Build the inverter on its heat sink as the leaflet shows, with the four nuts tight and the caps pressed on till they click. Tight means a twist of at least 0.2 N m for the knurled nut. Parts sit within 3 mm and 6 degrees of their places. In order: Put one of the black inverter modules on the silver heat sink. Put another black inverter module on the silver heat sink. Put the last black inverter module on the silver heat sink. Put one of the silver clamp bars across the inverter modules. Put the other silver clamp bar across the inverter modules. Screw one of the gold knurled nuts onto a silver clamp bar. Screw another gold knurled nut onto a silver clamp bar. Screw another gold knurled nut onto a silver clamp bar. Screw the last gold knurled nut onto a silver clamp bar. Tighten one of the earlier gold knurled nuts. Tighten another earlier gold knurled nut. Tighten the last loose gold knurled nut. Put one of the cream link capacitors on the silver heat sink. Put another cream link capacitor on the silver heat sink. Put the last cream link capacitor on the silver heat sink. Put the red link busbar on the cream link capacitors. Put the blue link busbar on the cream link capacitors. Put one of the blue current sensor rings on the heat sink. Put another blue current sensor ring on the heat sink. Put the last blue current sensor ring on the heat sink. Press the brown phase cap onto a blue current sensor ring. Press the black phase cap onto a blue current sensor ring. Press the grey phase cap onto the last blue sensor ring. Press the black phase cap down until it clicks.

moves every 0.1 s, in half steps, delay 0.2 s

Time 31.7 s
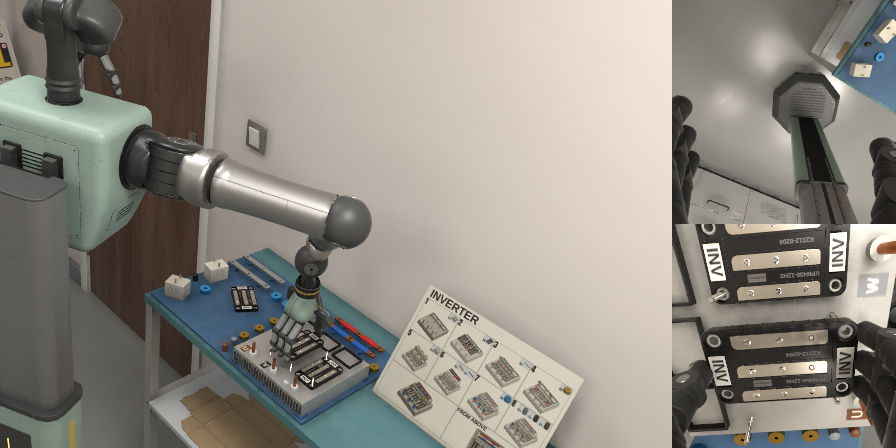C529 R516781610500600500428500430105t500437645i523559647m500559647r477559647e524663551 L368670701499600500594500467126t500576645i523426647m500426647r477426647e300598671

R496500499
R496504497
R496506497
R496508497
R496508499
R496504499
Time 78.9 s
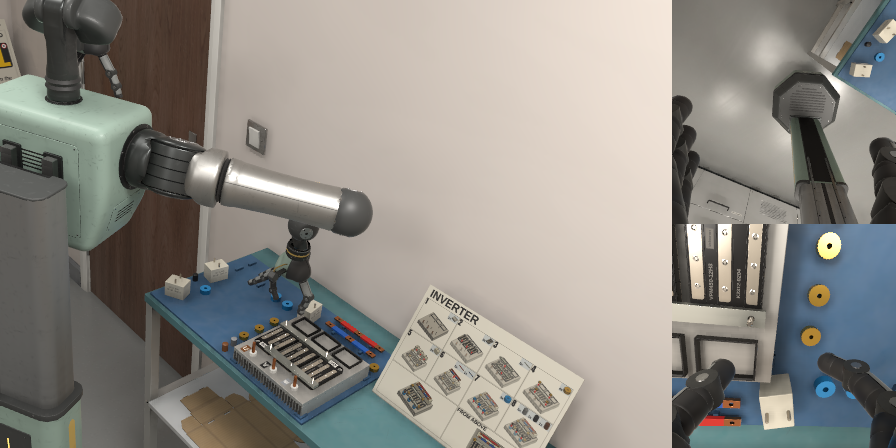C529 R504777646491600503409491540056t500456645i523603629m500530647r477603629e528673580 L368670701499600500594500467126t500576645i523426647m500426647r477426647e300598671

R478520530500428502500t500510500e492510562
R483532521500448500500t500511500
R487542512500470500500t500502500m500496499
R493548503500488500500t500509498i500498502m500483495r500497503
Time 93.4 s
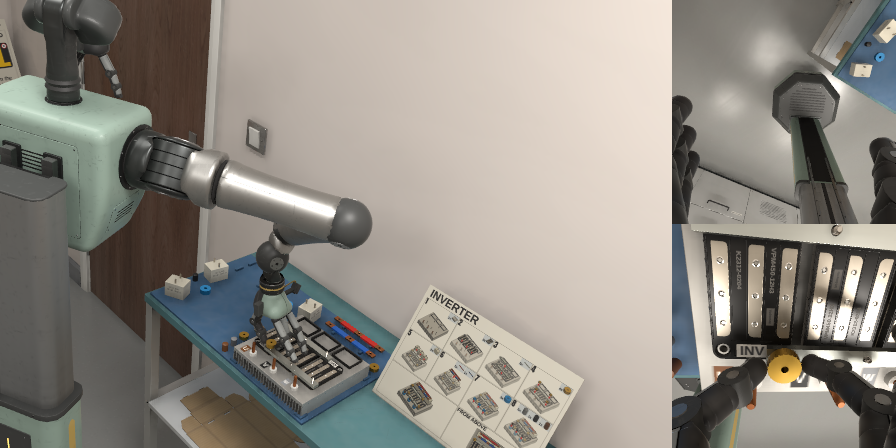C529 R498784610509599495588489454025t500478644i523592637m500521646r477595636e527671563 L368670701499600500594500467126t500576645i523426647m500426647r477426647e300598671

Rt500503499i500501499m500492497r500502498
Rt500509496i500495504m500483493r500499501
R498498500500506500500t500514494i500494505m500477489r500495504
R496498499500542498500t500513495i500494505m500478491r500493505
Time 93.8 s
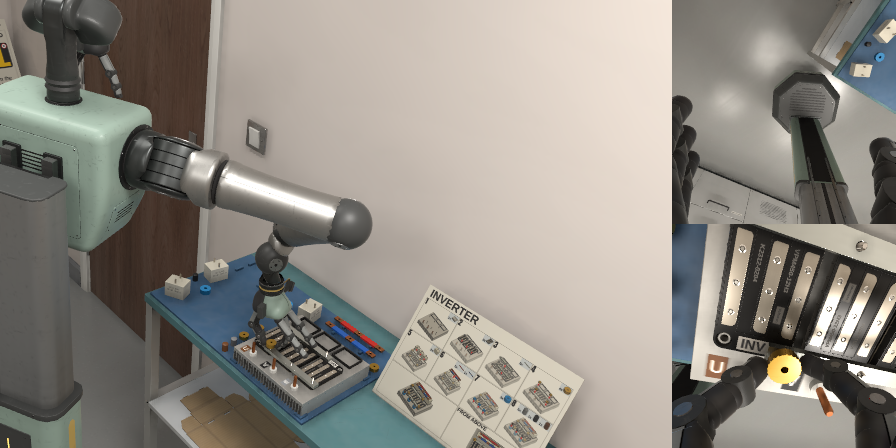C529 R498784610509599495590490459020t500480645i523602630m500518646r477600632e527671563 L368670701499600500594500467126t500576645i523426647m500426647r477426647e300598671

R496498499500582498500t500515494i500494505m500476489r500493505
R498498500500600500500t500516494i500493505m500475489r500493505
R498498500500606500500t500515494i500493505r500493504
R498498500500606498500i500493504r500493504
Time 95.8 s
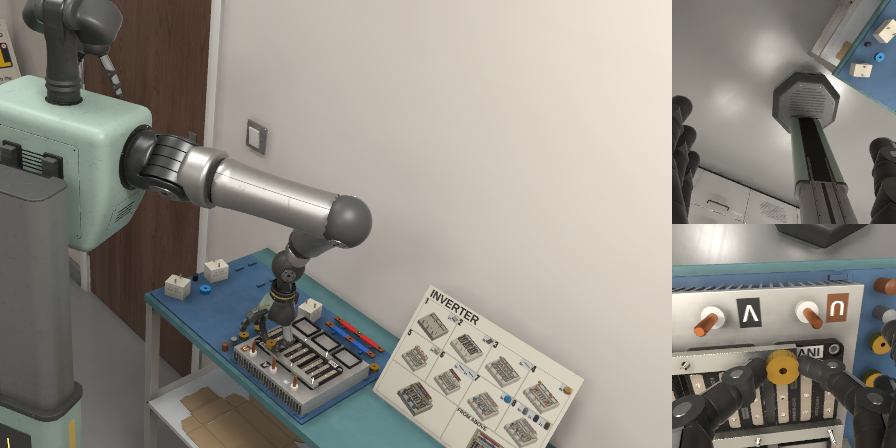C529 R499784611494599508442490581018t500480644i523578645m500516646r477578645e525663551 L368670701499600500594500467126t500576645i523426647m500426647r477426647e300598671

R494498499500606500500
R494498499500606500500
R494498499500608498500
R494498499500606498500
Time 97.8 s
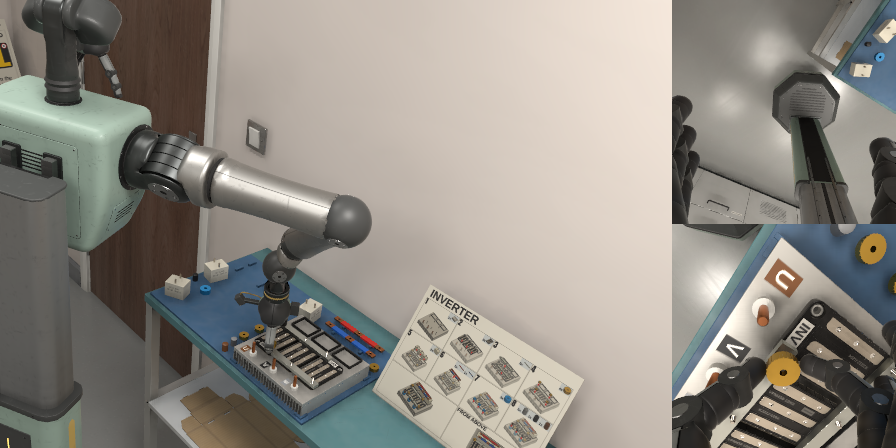C529 R498784611498599510486490598025t500477644i523578645m500520646r477578645e525663552 L368670701499600500594500467126t500576645i523426647m500426647r477426647e300598671

R498498500500394500500i500513493r500514492
R498498500500394500500i500514492r500514492
R498500500500394502500i500511493r500512493
R498498500500394502500i500507495
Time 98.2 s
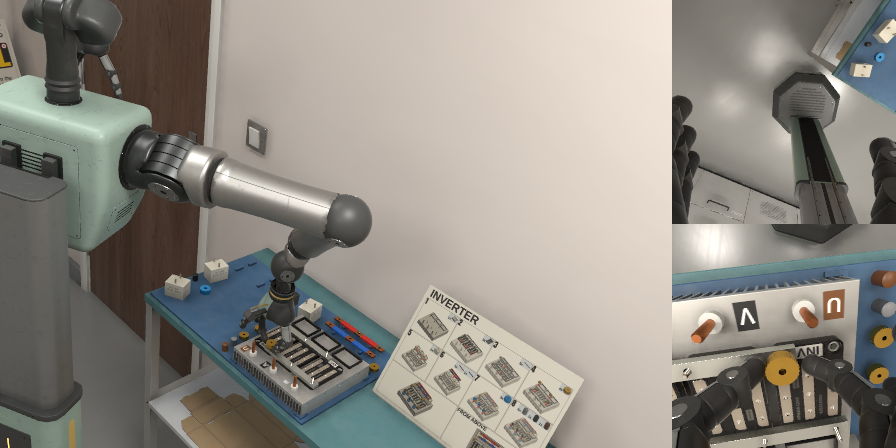C529 R498784611492599506419489558027t500477644i523588639m500522646r477589639e525664552 L368670701499600500594500467126t500576645i523426647m500426647r477426647e300598671

R498498500500396500500r500503498
R498498502500396500500
R498498500500392500500r500501499
R496498499500394500500r500500499
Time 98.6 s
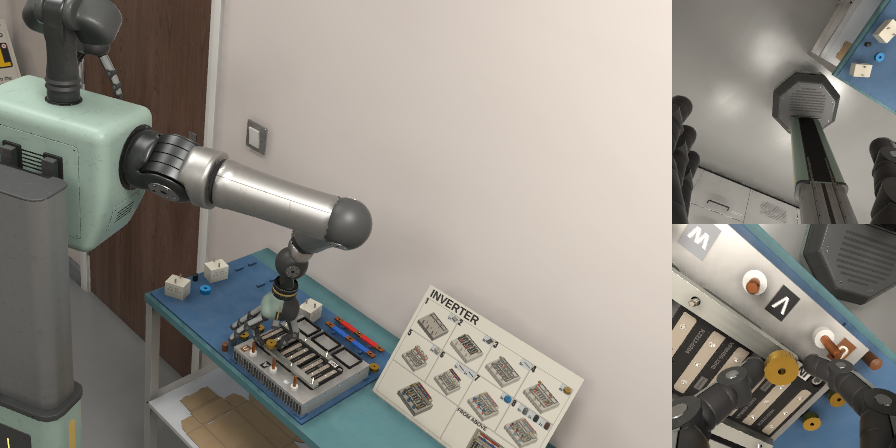C529 R498784611489599498402489482027t500477644i523595635m500522646r477595636e526667556 L368670701499600500594500467126t500576645i523426647m500426647r477426647e300598671

R496500499500394500500
R496500499500396500500i500502499r500502498e505512526
R498498500500394500500
R498496502500392500500i500502499
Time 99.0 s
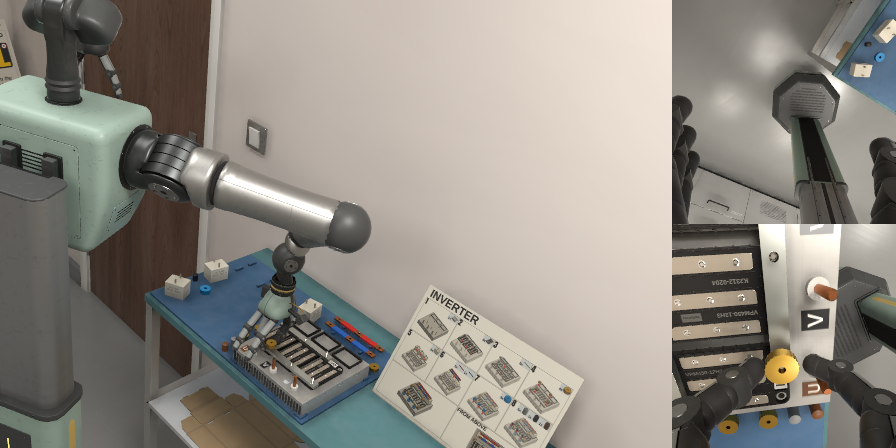C529 R498784610494599491446489417027t500477644i523596634m500522646r477595635e526671560 L368670701499600500594500467126t500576645i523426647m500426647r477426647e300598671

R496498497500394500500i500503498r500503498
R496498497500396500500i500504497r500504497
R496500497500394500500r500504497
R496500497500392500500i500502498
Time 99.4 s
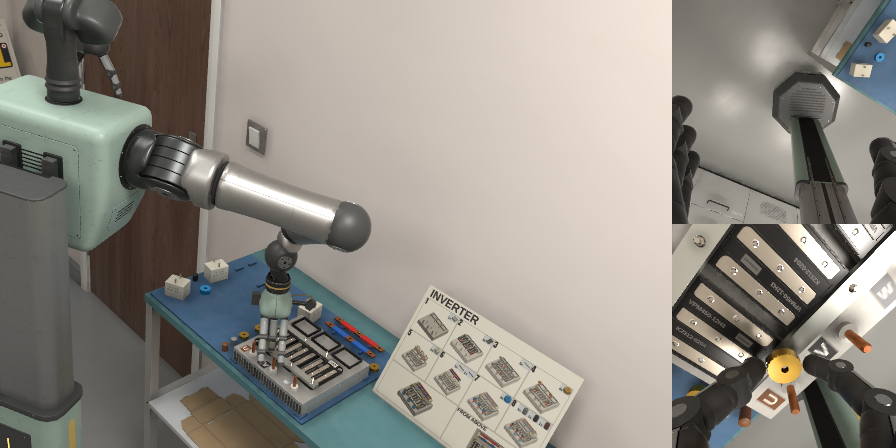C529 R498784611503599490523489403027t500477644i523600632m500522646r477599632e526673563 L368670701499600500594500467126t500576645i523426647m500426647r477426647e300598671

R496498497500396502500i500502498r500502498
R498498498500400502500m500499500
R498498498500436500500t500503500m500496500r500501499
R498498500500474500500
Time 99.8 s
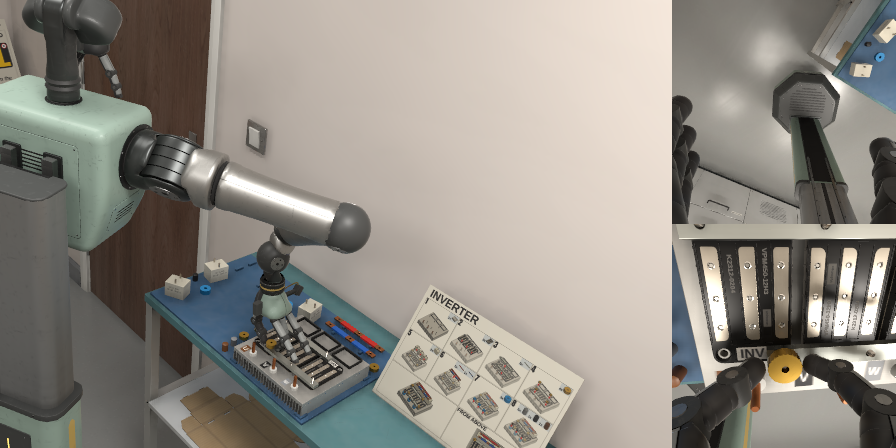C529 R498784611509599494585490448027t500477644i523602629m500522646r477602630e526673562 L368670701499600500594500467126t500576645i523426647m500426647r477426647e300598671

R498498500t500503500m500496500
Rt500500501
Rt500509497i500497503m500485494r500497503
Rt500518492i500494505m500472486r500494505
Rt500521490m500468483r500494505
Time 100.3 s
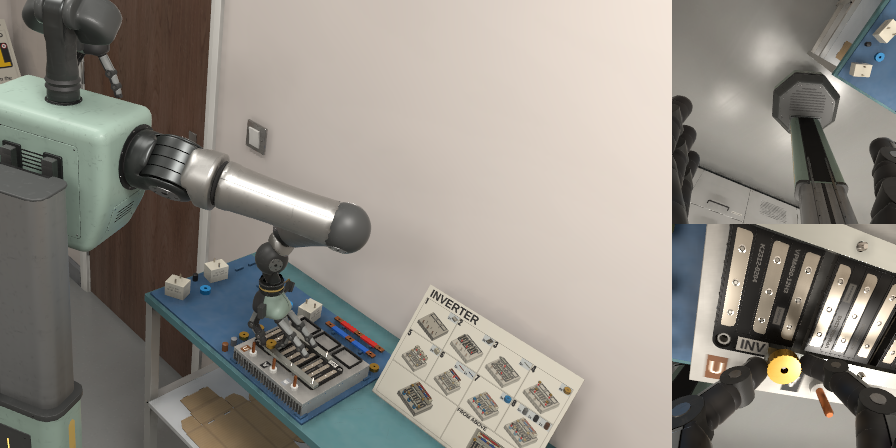C529 R499784610509599495590489459022t500479645i523602629m500518647r477603629e526672562 L368670701499600500594500467126t500576645i523426647m500426647r477426647e300598671

R496498499502506498500t500519492i500494505m500471485r500494505
R496496499502542498500i500494505r500494505
R498496500500582500500i500493505m500471486r500493505
R498498500500600500500t500518493i500493505r500493505
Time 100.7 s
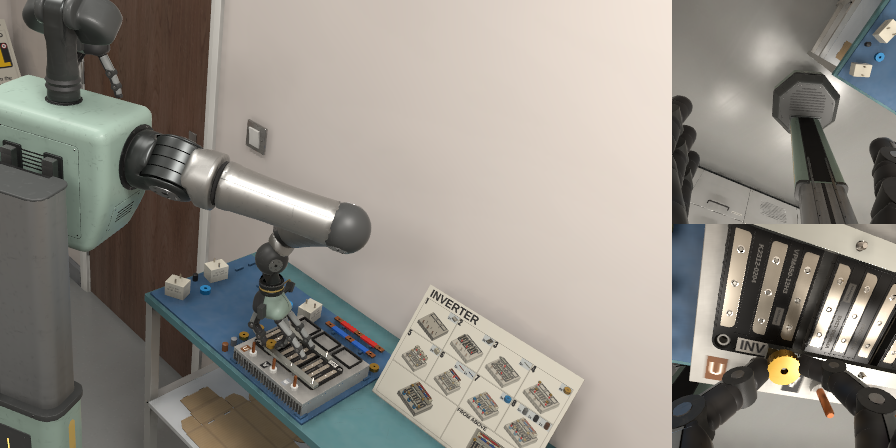C529 R498784610509599495588490453017t500481644i523596635m500517646r477596635e526673562 L368670701499600500594500467126t500576645i523426647m500426647r477426647e300598671

R498498500500606498500m500472486r500494504
R498498500498606498500t500517493i500495503r500494503
R498498500498608500500
R498498498500606500500i500498501m500473487r500497502
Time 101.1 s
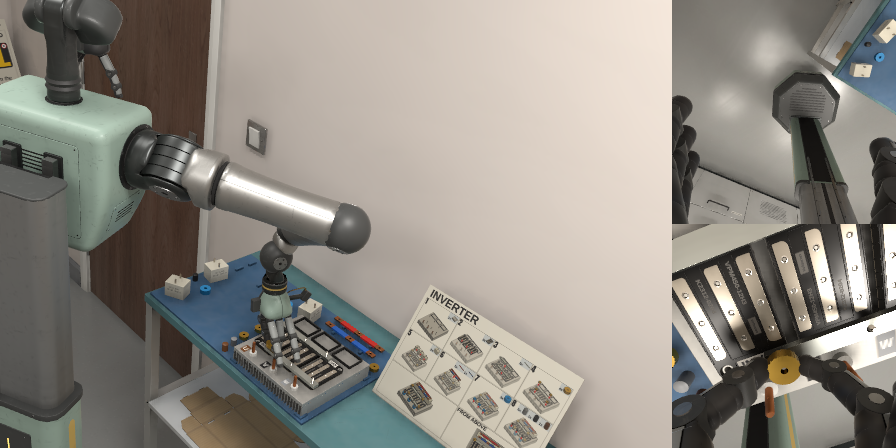C529 R498784611503599490531490405017t500481644i523589640m500517646r477588640e526674563 L368670701499600500594500467126t500576645i523426647m500426647r477426647e300598671

R498498498500606498500i500498501r500495503
R496498497500606498500i500497501r500495502
R496498497500606500500t500516494m500474488r500498501
R496498497500606500500i500497501r500499500
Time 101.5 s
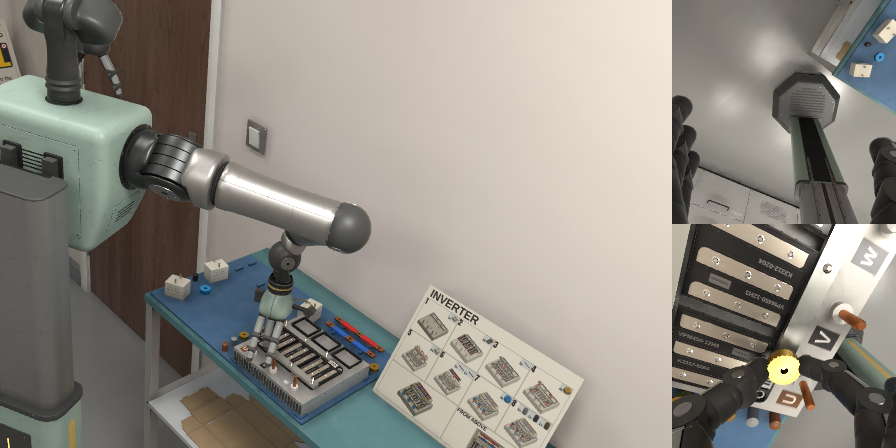C529 R499784611495599491453490413017t500481644i523585642m500517646r477583643e526671560 L368670701499600500594500467126t500576645i523426647m500426647r477426647e300598671

R496498497500604500500i500496502r500498501
R496498497500606500500
R496498497500606500500i500496502m500476489r500498501
R496498497500604498500
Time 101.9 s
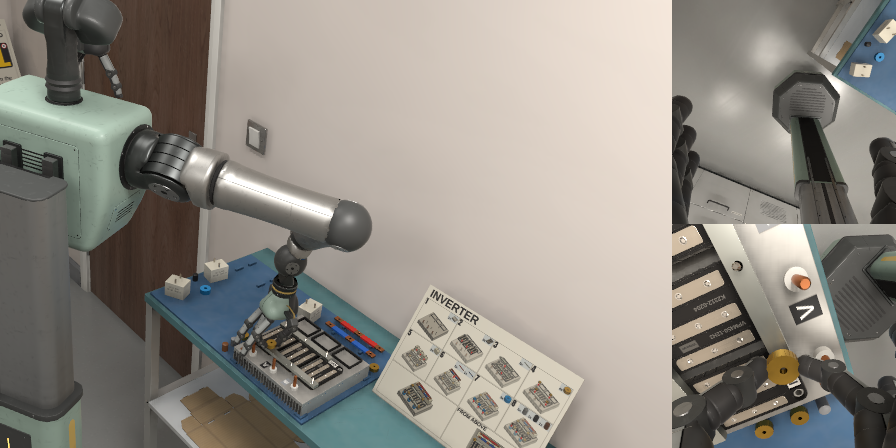C529 R499784611490599497404489474018t500481644i523580644m500516646r477580645e526667556 L368670701499600500594500467126t500576645i523426647m500426647r477426647e300598671

R495498497500606498500t500516494m500477490r500499500
R495498497500606500500t500515494
R496498497500606500500m500478490
R496498499500606500500
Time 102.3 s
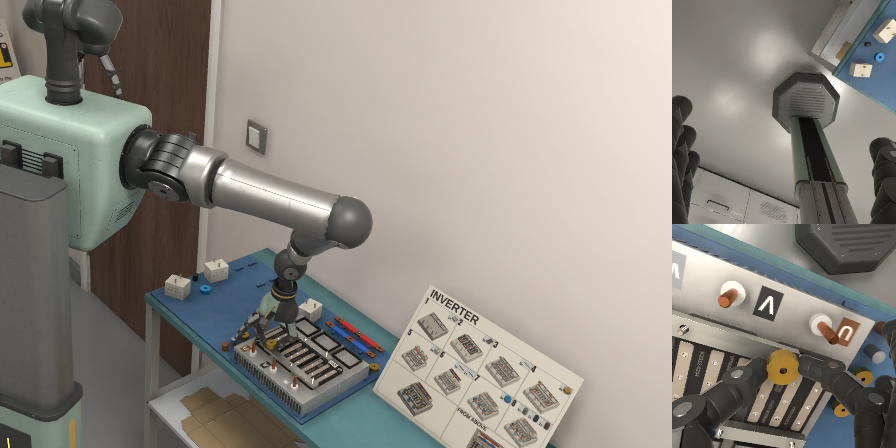C529 R499784611492599505415490552018t500480644i523578645m500516646r477578645e525664553 L368670701499600500594500467126t500576645i523426647m500426647r477426647e300598671

R494498499500608500500
R494498499500606498500t500514494m500479491
R494498499500606498500
R496498499500604500500
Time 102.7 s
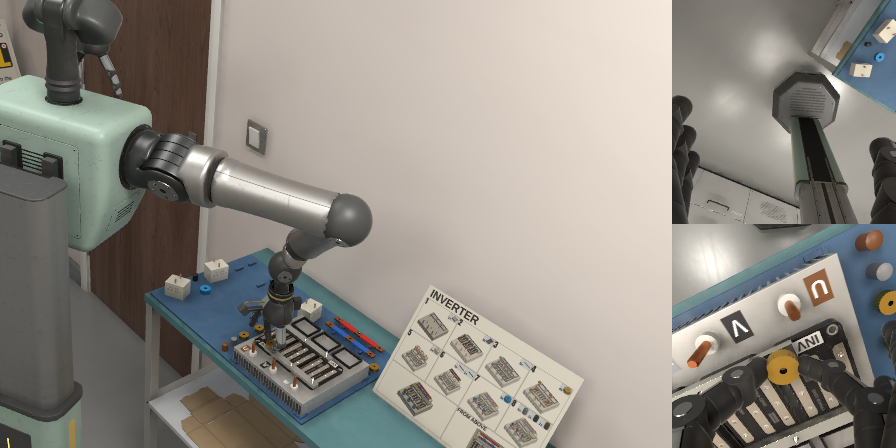C529 R499784611498599510479490597018t500481644i523578645m500516646r477578645e525663552 L368670701499600500594500467126t500576645i523426647m500426647r477426647e300598671

R496498499500606500500
R496498499500608498500
R496498499500600498500
R496498501500564498500
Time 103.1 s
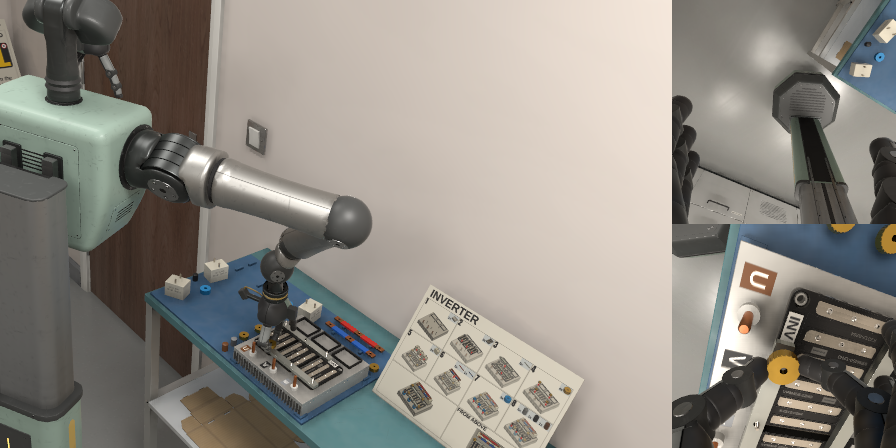C529 R499784610505600508556490582018t500481644i523578645m500516646r477578645e525666554 L368670701499600500594500467126t500576645i523426647m500426647r477426647e300598671

R496498499500522498500
hold
R496498499500500500500
hold
